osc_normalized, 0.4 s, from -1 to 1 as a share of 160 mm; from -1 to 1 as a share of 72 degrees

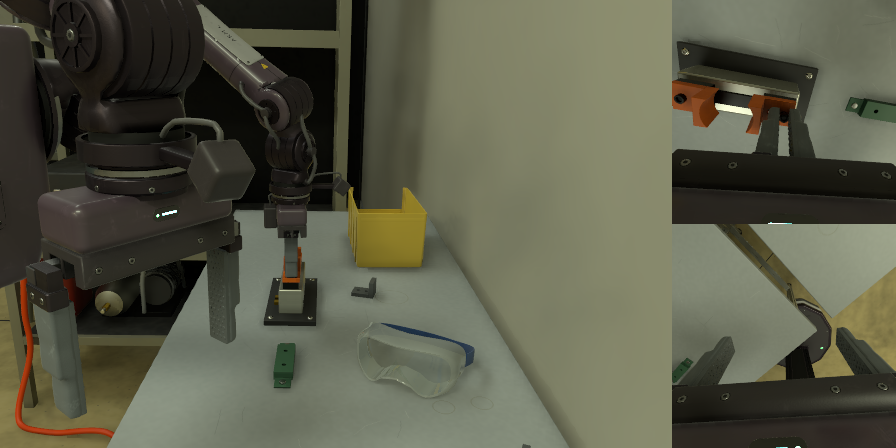R 441 47 254, 0 0 -100, 0 -100 0, 110. L 123 529 91, 0 0 -100, 71 -70 0, 9. Base. Camera 751 -150 460, -59 75 -30, 78 62 2

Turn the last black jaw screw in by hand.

[0.000, 0.000, 0.000, 0.000, 0.000, 0.000, -1.00, -0.005, -0.003, -0.001, -0.003, 0.003, -0.474, 0.85, 0.000, 0.000, 0.000]
